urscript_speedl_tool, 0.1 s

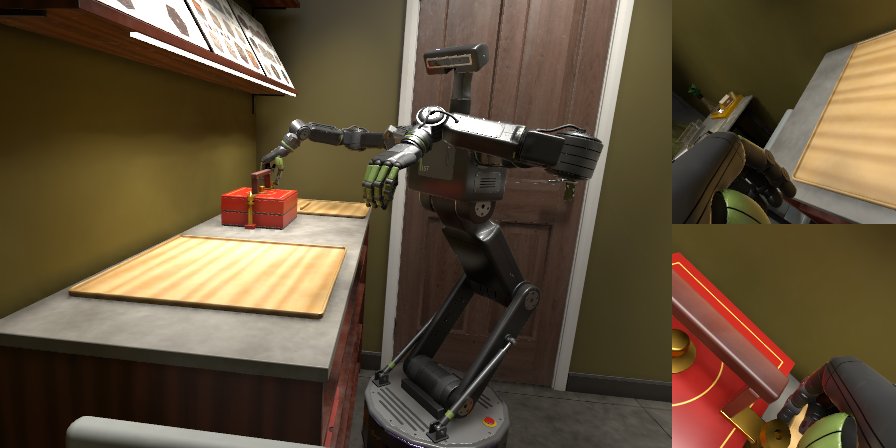R -240 202 1631, 0 100 0, -100 0 -3, 14, tips 17 27 125, 15 68 125, 6 44 75, -10 41 66, -22 40 60. L 96 147 903, -16 98 -14, 74 21 64, 24, tips 15 -27 124, 21 -66 125, 4 -67 126, -12 -66 122, -27 -69 109. Base. Camera 1196, 1 22 98, 100 -4 0

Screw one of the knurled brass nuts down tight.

speedl(in_tool([0.000, 0.000, 0.000, 0.00, 0.00, 0.00]), a=5) # right
rq_move(204) # right
set_thumb([-0.065, 0.001, -0.001]) # right
set_index([0.063, -0.008, 0.000]) # right
set_middle([0.000, 0.000, 0.000]) # right
set_ring([0.000, 0.000, 0.000]) # right
set_little([0.000, 0.000, 0.000]) # right
speedl(in_tool([0.000, 0.000, 0.000, 0.00, 0.00, 0.00]), a=5) # left
rq_move(190) # left
set_thumb([0.000, 0.000, 0.000]) # left
set_index([0.000, 0.000, 0.000]) # left
set_middle([0.000, 0.000, 0.000]) # left
set_ring([0.000, 0.000, 0.000]) # left
set_little([0.000, 0.000, 0.000]) # left
set_base([0.000, 0.000, 0.00])
